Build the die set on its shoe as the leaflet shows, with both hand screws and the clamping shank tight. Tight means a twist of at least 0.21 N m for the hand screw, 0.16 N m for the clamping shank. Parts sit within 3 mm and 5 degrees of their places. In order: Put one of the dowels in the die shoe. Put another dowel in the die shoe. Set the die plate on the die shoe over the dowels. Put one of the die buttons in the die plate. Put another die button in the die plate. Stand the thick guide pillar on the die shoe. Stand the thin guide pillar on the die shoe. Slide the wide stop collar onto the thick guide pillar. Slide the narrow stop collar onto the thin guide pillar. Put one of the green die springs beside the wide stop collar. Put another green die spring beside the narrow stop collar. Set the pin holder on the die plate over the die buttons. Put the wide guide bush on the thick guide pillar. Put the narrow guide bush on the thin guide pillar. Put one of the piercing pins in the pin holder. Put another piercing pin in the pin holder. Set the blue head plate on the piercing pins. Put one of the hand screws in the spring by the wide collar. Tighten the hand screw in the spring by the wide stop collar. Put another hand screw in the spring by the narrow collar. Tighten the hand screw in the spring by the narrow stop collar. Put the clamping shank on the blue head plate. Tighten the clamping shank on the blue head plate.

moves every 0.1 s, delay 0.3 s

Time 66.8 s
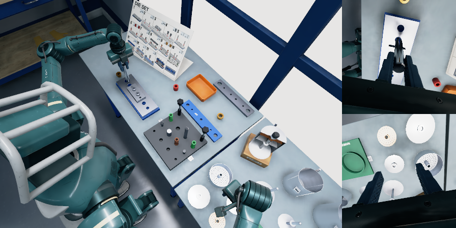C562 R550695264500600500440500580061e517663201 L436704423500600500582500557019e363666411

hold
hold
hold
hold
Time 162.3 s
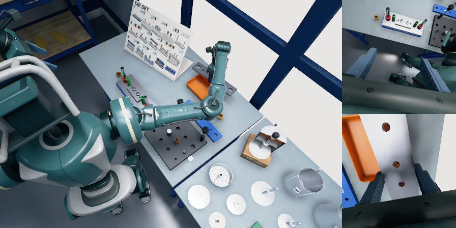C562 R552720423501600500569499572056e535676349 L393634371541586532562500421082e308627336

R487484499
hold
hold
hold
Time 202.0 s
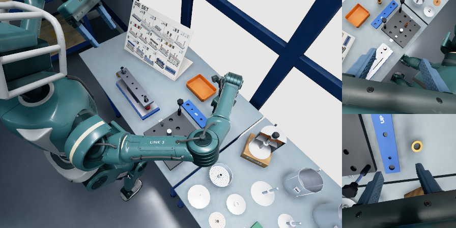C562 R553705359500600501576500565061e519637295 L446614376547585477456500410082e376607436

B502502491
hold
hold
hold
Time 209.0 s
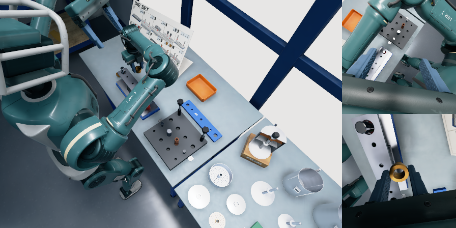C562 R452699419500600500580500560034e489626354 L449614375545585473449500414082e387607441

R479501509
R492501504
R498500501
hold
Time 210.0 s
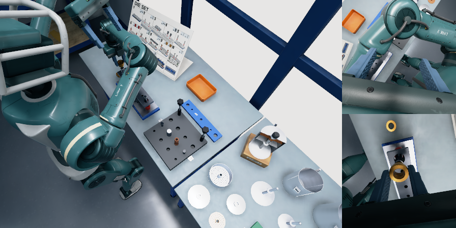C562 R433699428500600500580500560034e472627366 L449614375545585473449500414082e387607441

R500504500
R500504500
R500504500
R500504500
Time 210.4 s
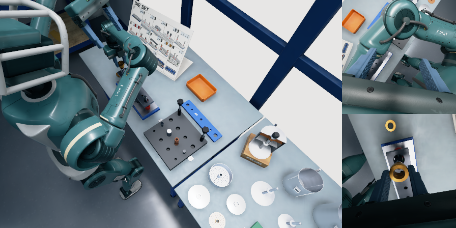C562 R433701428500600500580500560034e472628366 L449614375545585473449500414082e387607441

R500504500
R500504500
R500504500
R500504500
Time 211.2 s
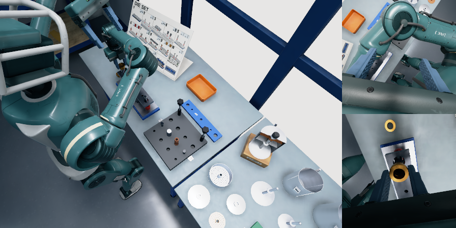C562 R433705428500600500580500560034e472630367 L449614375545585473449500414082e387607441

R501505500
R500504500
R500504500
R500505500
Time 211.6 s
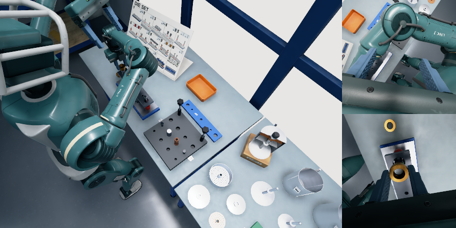C562 R433707428500600500580500560034e472631367 L449614375545585473449500414082e387607441

R501505500
R501504500
R500504500
R500505500
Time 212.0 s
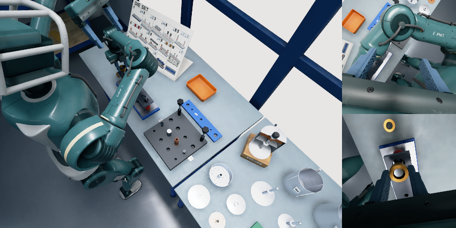C562 R433709428500600500580500560034e472632367 L449614375545585473449500414082e387607441

R500505500
R501504500
R500504500
R500505500
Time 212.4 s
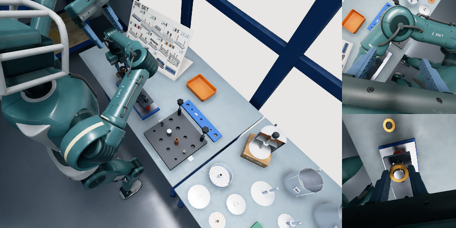C562 R433711428500600500580500560034e472633368 L449614375545585473449500414082e387607441

R500505500
R500505500
R501505500
R501504500
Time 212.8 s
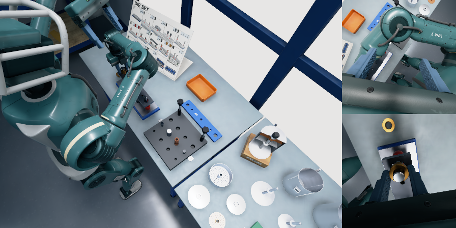C562 R433713428500600500580500560034e472634368 L449614375545585473449500414082e387607441

R501504500
R501505500
R500505500
R500504500
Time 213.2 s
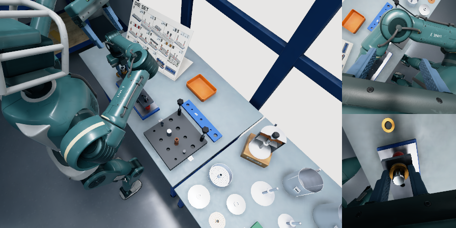C562 R433715428500600500580500560034e472636368 L449614375545585473449500414082e387607441

hold
hold
R500500500
hold
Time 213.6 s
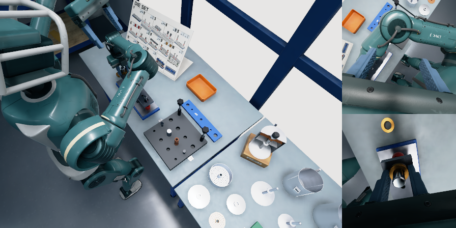C562 R433716428500600500580500560034e472636369 L449614375545585473449500414082e387607441

hold
hold
R500500501500500500514
hold
hold
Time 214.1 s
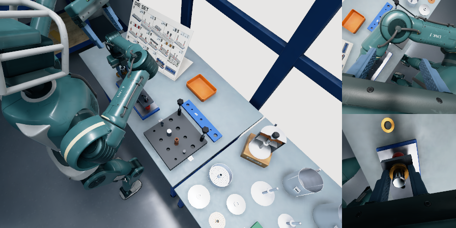C562 R433716428500600500580500560034e472636369 L449614375545585473449500414082e387607441

hold
R500500499
hold
hold
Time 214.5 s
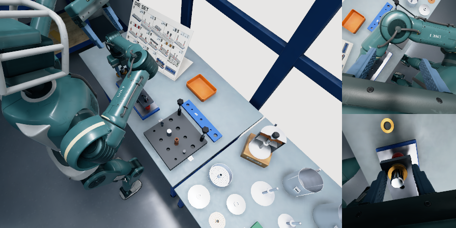C562 R433716428500600500580500560048e472636369 L449614375545585473449500414082e387607441

hold
R500494500
R500487500500500500486
R500477500
R502470499 L500501501500499500475
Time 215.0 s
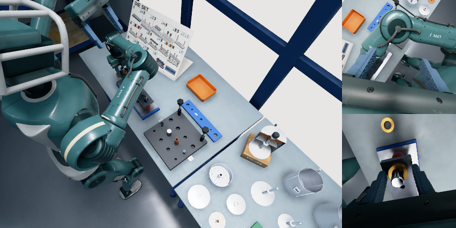C562 R433716428500600500580500560048e472636369 L449614375545585473449500414082e387607441

R509473493 L498506504500497501500
R519480485 L497512509501493502500
R534486475 L494524518502484503500
R546489467 L490536526502476505500
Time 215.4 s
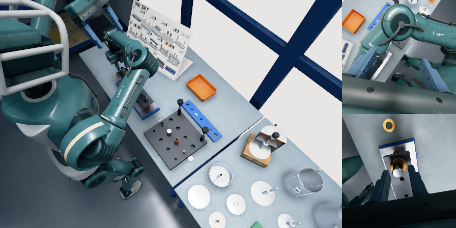C562 R434707428500600500580500560034e473631367 L449614375545585474449500414080e387607441

R552492462 L487544533502469508500e475504511
R554494461 L485549537501465509500e475503509
R554495460 L483550538500465509500e477507510
R554496460 L482550538500466509500e481511510
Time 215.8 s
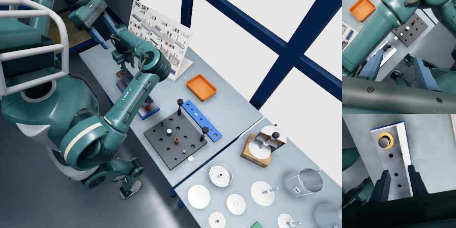C562 R447700418500600501580500560034e486625357 L446624382545588485469500405057e381609445

R555497460e527496448 L482550539499467508500e482514511
R555498460499500499500 L482550538498468508500e483518512
R555497460 L482550537496468507500e483520511
R555498460 L482550536496469507500e482522511
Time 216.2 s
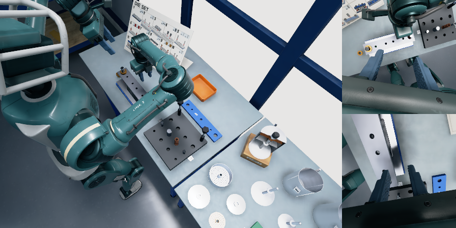C562 R470698401499600501580500560034e502622336 L439645398535593507520499402057e371612449

R555498460 L482550536495469506500e482525510
R554499461 L482549535495469506500e481526510
R550499463 L482550534494468505500e480527508
R544499467 L483551533493467504500e480528506
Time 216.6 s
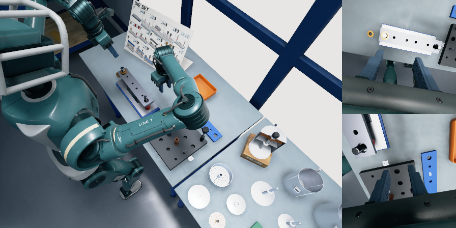C562 R493697384500600500580500560034e511623313 L432667414520597515563499422057e363621454

R533499476 L484552531493467503500e479528505
R520499486 L485553529493468502500e480527503
R509500494 L487556525493471502500e484526502
L490556522495476501500e489522501
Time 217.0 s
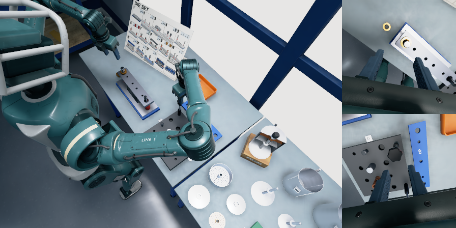C562 R514696368499600500580500560034e514627294 L424689429506599511592499460057e354633458

R500500500 L493552516497484500500
L495546510498491499500
L497534505499495499500
L499521502
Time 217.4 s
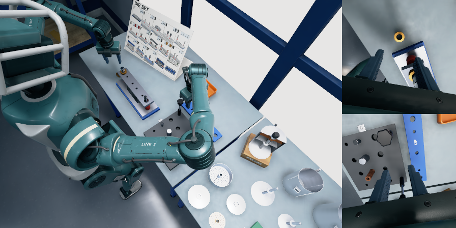C562 R520696364500600500580500560034e514628291 L418715441500600502600500505057e347646459

L501510500
hold
hold
L500499500
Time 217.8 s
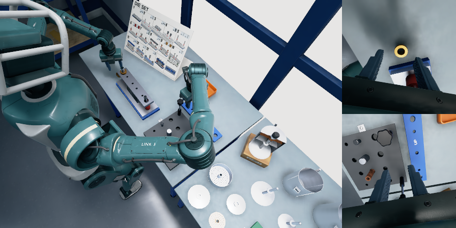C562 R520696364500600500580500560034e514628291 L417728443500600500599500512057e347650459

hold
hold
hold
R500501500
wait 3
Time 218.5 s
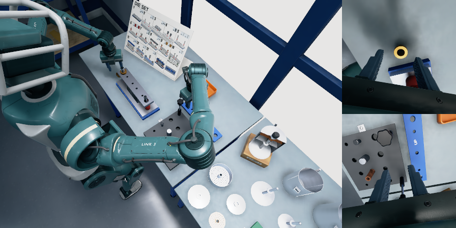C562 R520696364500600500580500560034e514628291 L417728443501600500599499512057e347650459

L501505499
L503511498
L504517498
L503519498
L501516499
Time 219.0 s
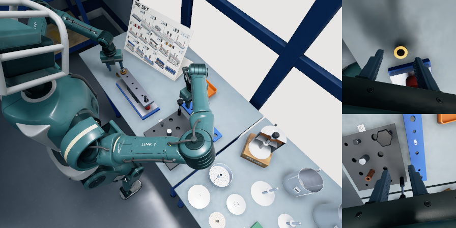C562 R520696364500600500580500560034e514628291 L418729443501600500599499512057e348651459

L500511500
L500507500
L500505500
hold
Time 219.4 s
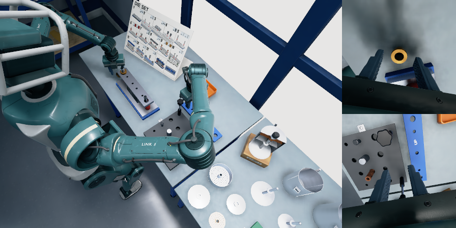C562 R520696364500600500580500560034e514628291 L419736442500600500599500512057e351654459

hold
L500500500500500500460
L500500500500500500460
L500500500500500501460
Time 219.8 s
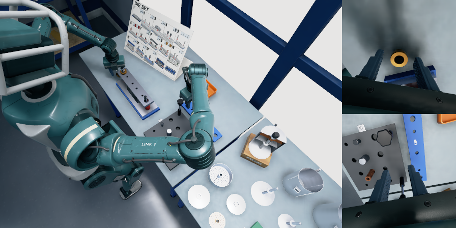C562 R520696364500600500580500560034e514628291 L419739442501600500599499512057e351655460

L500500500500500500460
L501500500500500500466
L500500500
hold
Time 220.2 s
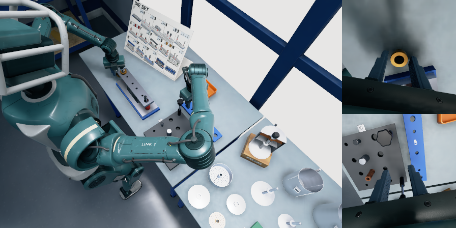C562 R520696364500600500580500560034e514628291 L419739442500600500599500512034e352655460

hold
L500493500
L500483500
L503467500e496485500
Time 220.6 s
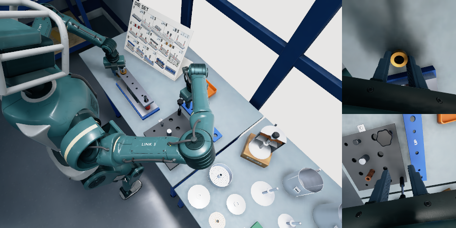C562 R520696364500600500580500560034e514628291 L419739442500600500599500512030e352655460

Re500497500 L507454499500499500500e498480500
L515446498500498500500e506478500
L524445497500497500500e518477500
L536448494500494500500
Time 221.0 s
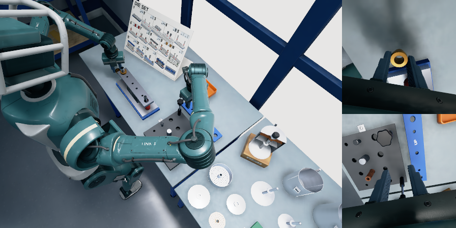C562 R520696364500600500580500560034e514628291 L420728442500600500599500512030e350652459

L546456490500492500500
L552467482500490500500
L554476474500489500500
L552484465500489500500e558488486
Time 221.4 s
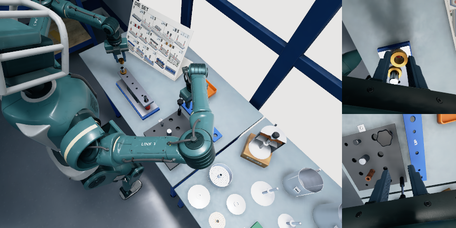C562 R520696364500600500580500560034e514628291 L432706440500600500598500519030e357642460

L548491458500489499500e555489482
L540497451500489499500e551493479
L532501445499489499500e546495477
L523503440500488499500
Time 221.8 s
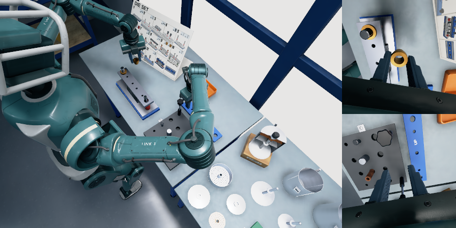C562 R520696364500600500580500560034e514628291 L454697428499600500594501534030e381636456

L515504438500488499500
L506504441499490500500
L500504448499491500500
L498503463500494500500
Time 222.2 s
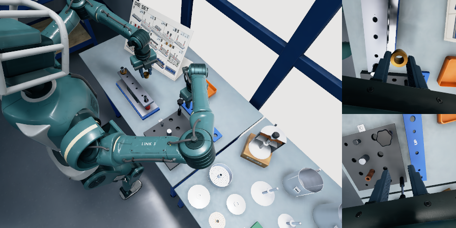C562 R520696364500600500580500560034e514628291 L467697404500600501587500550030e402633446

L497502478500497500500e509496490
L498501490
hold
hold
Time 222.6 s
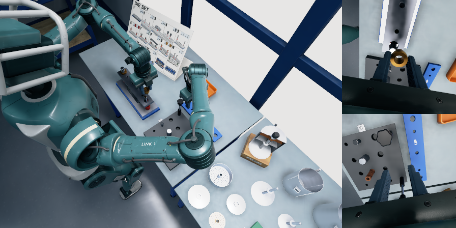C562 R520696364500600500580500560034e514628291 L467699384500600501581500559030e414633437

hold
L500501500
L499502500
L498504500
L498504500
